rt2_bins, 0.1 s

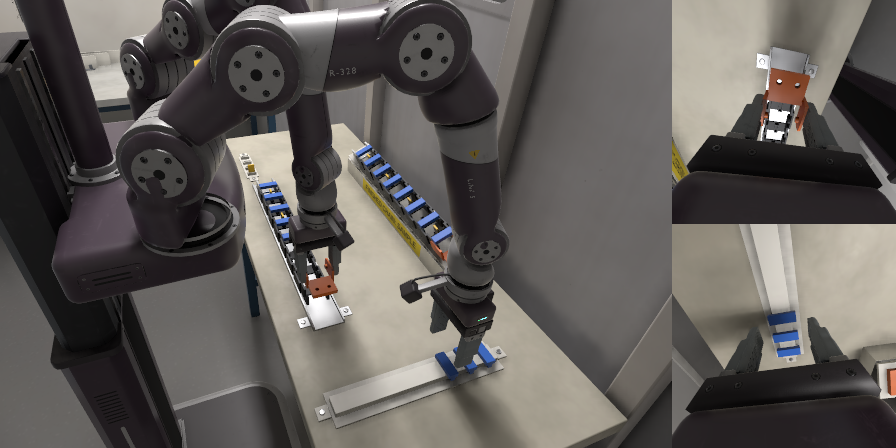R 425 -333 79, 0 0 -100, 0 100 0, 64. L 270 -107 95, 0 0 -100, -100 1 0, 55. Base. Camera 69 -694 658, 30 75 -59, 93 -36 2

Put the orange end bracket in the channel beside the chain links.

0 128 127 128 128 128 128 82 128 127 128 128 128 128 133 128 128 128
